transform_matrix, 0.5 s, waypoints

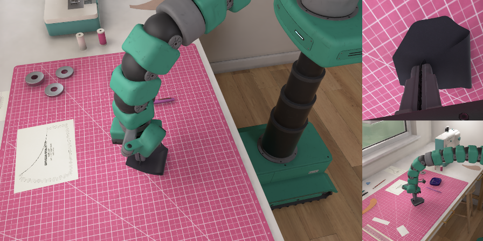R 676 341 873, 0 0 -100, -96 29 0, 2. Camera 682 810 1557, -15 -63 -77, -98 22 1
matrix: -0.291 -0.957 -0.002 0.676 -0.957 0.291 -0.005 0.341 0.005 0.000 -1.000 0.873; gripper: 0.002

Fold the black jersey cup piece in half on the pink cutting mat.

matrix: -0.306 -0.952 -0.001 0.679 -0.952 0.306 0.000 0.340 0.000 0.001 -1.000 0.871; gripper: 0.000
